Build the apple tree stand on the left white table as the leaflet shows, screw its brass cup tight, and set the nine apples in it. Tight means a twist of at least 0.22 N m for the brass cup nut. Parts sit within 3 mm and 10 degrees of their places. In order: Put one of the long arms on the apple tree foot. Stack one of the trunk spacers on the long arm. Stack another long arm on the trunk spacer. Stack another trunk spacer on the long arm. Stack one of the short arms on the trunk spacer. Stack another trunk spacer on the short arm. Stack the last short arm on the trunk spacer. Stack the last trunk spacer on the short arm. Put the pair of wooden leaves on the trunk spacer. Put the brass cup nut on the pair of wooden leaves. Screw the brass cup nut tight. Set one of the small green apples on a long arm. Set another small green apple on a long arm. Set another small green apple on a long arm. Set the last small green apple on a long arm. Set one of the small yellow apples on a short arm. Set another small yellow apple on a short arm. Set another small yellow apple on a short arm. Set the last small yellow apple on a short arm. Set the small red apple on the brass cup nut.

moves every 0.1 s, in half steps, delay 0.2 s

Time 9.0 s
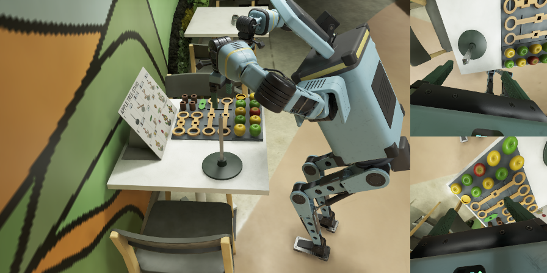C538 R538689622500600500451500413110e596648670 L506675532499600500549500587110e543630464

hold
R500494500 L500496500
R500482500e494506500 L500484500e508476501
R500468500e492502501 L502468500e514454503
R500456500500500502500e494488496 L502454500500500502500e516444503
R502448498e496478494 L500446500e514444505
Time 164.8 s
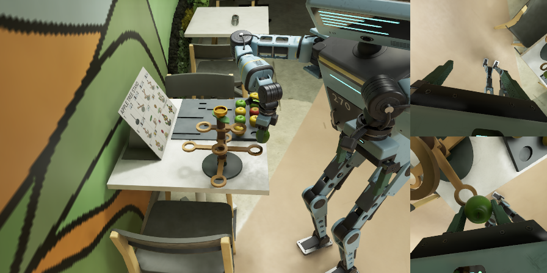C538 R545718522492600504546500589054e530646592 L580646392499600499461500592110e658594386

R466510479
R464520475
R468530480e496508478
R481532489
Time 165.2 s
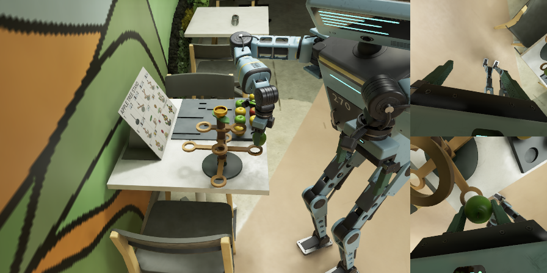C538 R539720519493600504546499589054e529648589 L580646392499600499461500592110e658594386

R494526496
R502516500
hold
hold
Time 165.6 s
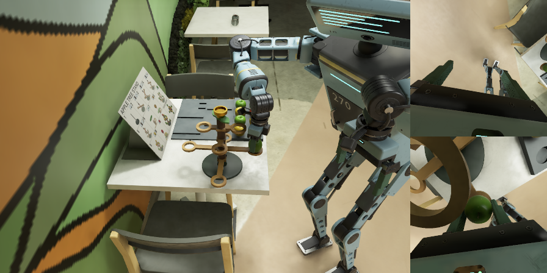C538 R537726517492600504546500589054e528649587 L580646392499600499461500592110e657594386

R500504500500500500513
hold
hold
hold
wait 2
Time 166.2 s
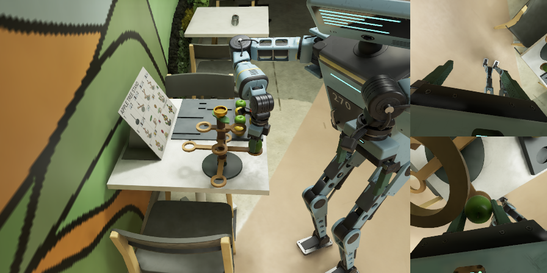C538 R537726517492600504546500589063e528650587 L580646392499600499461500592110e657594386

R500498500
hold
hold
hold
R500480500
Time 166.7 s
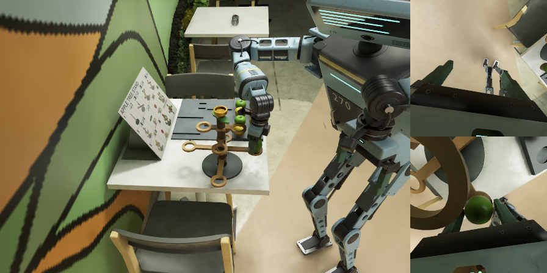C538 R537726517492600504546500589067e528650587 L580646392499600499461500592110e658594386

R502458502500498500505
R506440520500486498500
R507432544498472496500
R500454574498460494500
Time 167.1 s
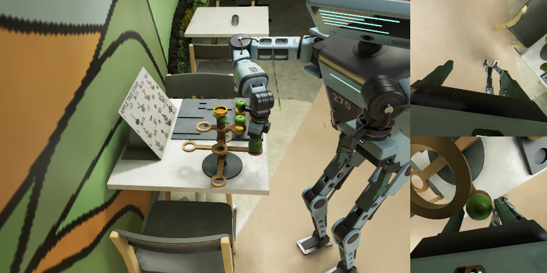C538 R538720518492600504544500590072e529646590 L580646392499600499461500592110e658594386

R494484599500452494500e551488612
R486510609500452494500
R482526608500454496500
R480534606500456498500
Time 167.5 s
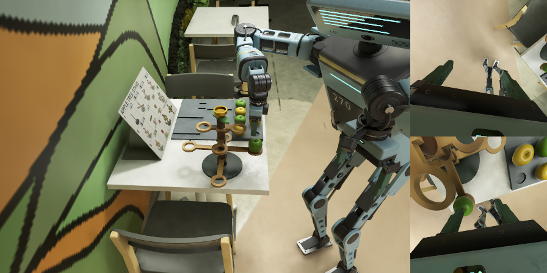C538 R537712536495600501514500599072e540643614 L580646392499600500461500592110e657594386

R480538606502458500500
R480538606500458504500
R482538606500458504500
R482536608500458504500
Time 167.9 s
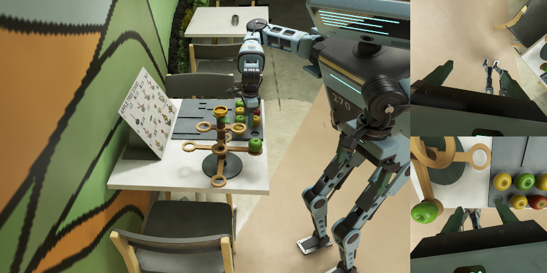C538 R533719557497600499485500599072e554647629 L580646392499600500461500592110e658594386

R484534606498460504500
R489534595498462504500
R492536581498466504500
R494536553498478502500
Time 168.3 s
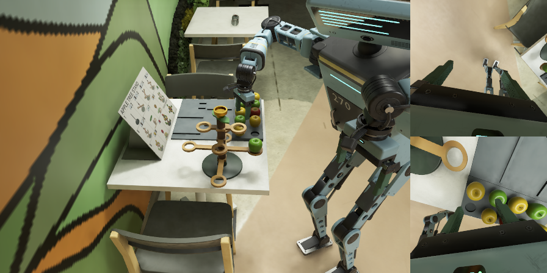C538 R529728583494600497452500588072e578650644 L580646392499600500461500592110e658594386

R498532524500488502500
R499518508
R500506502500498500500
hold
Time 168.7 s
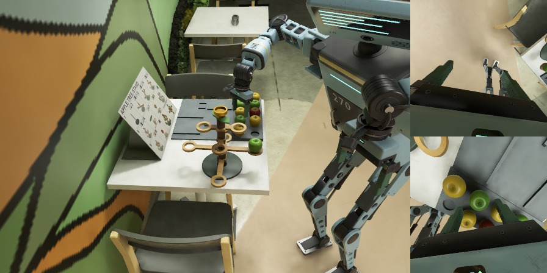C538 R529735593493600495439500579072e582650646 L580646392499600499461500592110e658594386

R500500500
hold
hold
R500516498
R500534496
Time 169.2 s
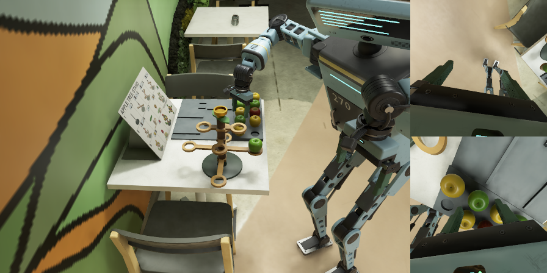C538 R529735593493600495439500579072e581650646 L580646392499600499461500592110e658594386

R498542498
R500540500
R500536500
R502530500
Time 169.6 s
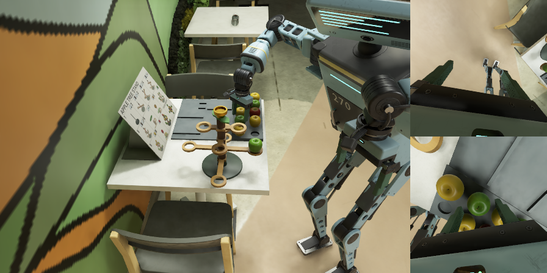C538 R528741593493600495439500579072e578650644 L580646392499600499461500592110e658594386

R500518500
hold
hold
R500500500500500500460
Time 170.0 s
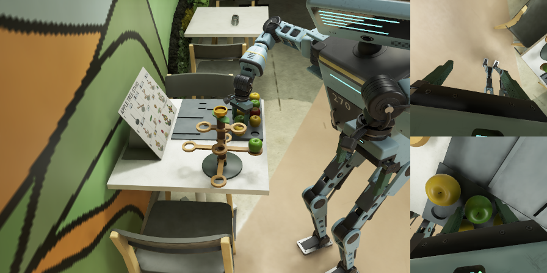C538 R528748593493600495439500579072e575651643 L580646392499600499461500592110e658594386

R500500500500500500460
R500500500500500500460
R500500500500500500490
R500500500500500500490
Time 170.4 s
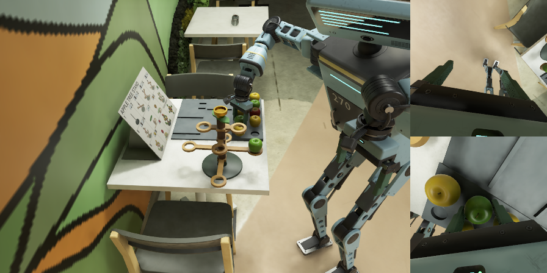C538 R528748593493600495439500579055e575651643 L580646392499600499461500592110e658594386

R500500500500500500490
R500498500500500500490
hold
hold
R500500500
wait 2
R500480500
R496456498500496500500
R477438488500480500500
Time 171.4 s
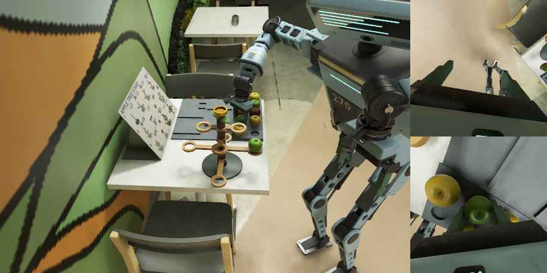C538 R528746593493600495439500579054e576651643 L580646392499600499461500592110e658594386

R456430473500462500500
R434442457500446500500
R417458442500436500500
R413470435502434500500
